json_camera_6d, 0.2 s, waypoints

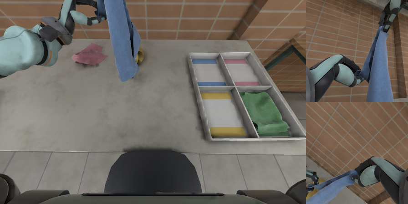R -83 -315 160, -6 12 99, 8 -99 12, 0, tips 12 38 102, 18 48 105, 4 46 104. L -153 -264 308, 86 -23 46, 18 97 15, 6, tips 13 -31 103, 18 -48 104, 4 -50 105. Base. Head 0 49. Camera 446, 0 -46 -89
{"right": {"position": [-0.083, -0.315, 0.160], "rotation": [-0.995, -0.084, -0.048, 0.078, -0.989, 0.124], "gripper": 0.000, "thumb": [0.012, 0.038, 0.102], "index": [0.018, 0.048, 0.105], "middle": [0.004, 0.046, 0.104]}, "left": {"position": [-0.153, -0.264, 0.308], "rotation": [0.486, 0.046, -0.873, 0.177, 0.973, 0.150], "gripper": 0.006, "thumb": [0.013, -0.031, 0.103], "index": [0.018, -0.048, 0.104], "middle": [0.004, -0.050, 0.105]}, "base": [0.000, 0.000, 0.000], "head": [0.000, 0.849]}

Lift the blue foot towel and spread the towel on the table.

{"right": {"position": [-0.083, -0.315, 0.160], "rotation": [-0.995, -0.084, -0.048, 0.078, -0.989, 0.124], "gripper": 0.000, "thumb": [0.014, 0.050, 0.097], "index": [0.017, 0.039, 0.101], "middle": [0.003, 0.044, 0.102]}, "left": {"position": [-0.156, -0.263, 0.312], "rotation": [0.509, -0.049, -0.859, 0.190, 0.980, 0.056], "gripper": 0.006, "thumb": [0.013, -0.031, 0.103], "index": [0.018, -0.050, 0.105], "middle": [0.004, -0.051, 0.104]}, "base": [0.000, 0.001, 0.000], "head": [0.000, 0.849]}
